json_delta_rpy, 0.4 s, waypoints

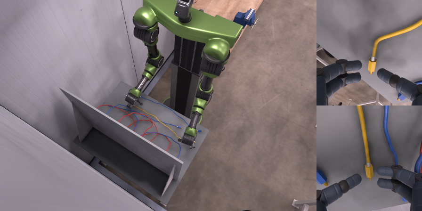R 294 -282 876, 12 -25 -96, 99 1 12, 25, tips 0 -22 130, 12 20 131, -12 20 130. L 329 304 877, -4 30 -95, -75 -64 -17, 25, tips 0 22 130, 12 -20 131, -12 -20 131. Base. Camera 880 404 2692, -34 -25 -91, -53 85 -3

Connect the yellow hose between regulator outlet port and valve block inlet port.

{"right": {"position": {"x": 4.6, "y": -0.7, "z": -23.5}, "rotation": {"roll": -0.1, "pitch": 1.6, "yaw": -0.6}, "thumb": {"thumb_x": 0.0, "thumb_y": -0.5, "thumb_z": -0.3}, "index": {"index_x": 0.0, "index_y": 0.3, "index_z": -0.2}, "middle": {"middle_x": 0.0, "middle_y": 0.3, "middle_z": 0.0}}, "left": {"position": {"x": -1.3, "y": -0.7, "z": -24.5}, "rotation": {"roll": -3.1, "pitch": 3.5, "yaw": 0.2}, "thumb": {"thumb_x": 0.0, "thumb_y": -0.2, "thumb_z": 0.0}, "index": {"index_x": 0.0, "index_y": 0.1, "index_z": 0.1}, "middle": {"middle_x": 0.0, "middle_y": -0.7, "middle_z": 0.3}}, "base": {"forward": 0.1, "left": 0.0, "turn_left": 0.0}}
